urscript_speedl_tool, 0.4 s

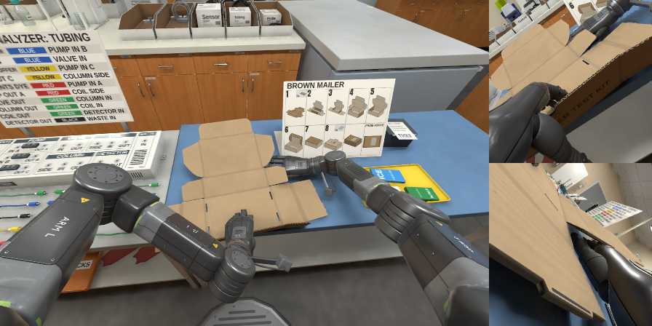R 138 634 505, -45 84 32, -89 -44 -10, 28, tips 55 104 74, 26 141 100, 4 153 102, -18 145 98, -39 121 88. L 15 589 238, 13 97 19, 2 19 -98, 96, tips 15 13 123, 21 -106 124, 3 -108 125, -12 -107 122, -28 -103 103. Base. Head -3 46. Camera 1398, 0 74 67, 100 0 0

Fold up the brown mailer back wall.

speedl(in_tool([-0.022, 0.022, -0.024, -0.11, -0.22, -0.30]), a=5) # right
rq_move(175) # right
set_thumb([0.000, 0.000, 0.000]) # right
set_index([0.000, 0.000, 0.000]) # right
set_middle([0.002, -0.002, 0.003]) # right
set_ring([0.000, 0.000, 0.000]) # right
set_little([0.000, 0.000, 0.000]) # right
speedl(in_tool([0.000, 0.000, 0.000, 0.00, 0.00, 0.00]), a=5) # left
rq_move(17) # left
set_thumb([0.000, 0.000, 0.000]) # left
set_index([0.000, 0.000, 0.000]) # left
set_middle([0.002, 0.003, 0.000]) # left
set_ring([0.000, 0.000, 0.000]) # left
set_little([0.000, 0.000, 0.000]) # left
set_base([0.000, 0.000, 0.000])
set_head([0.00, 0.00])
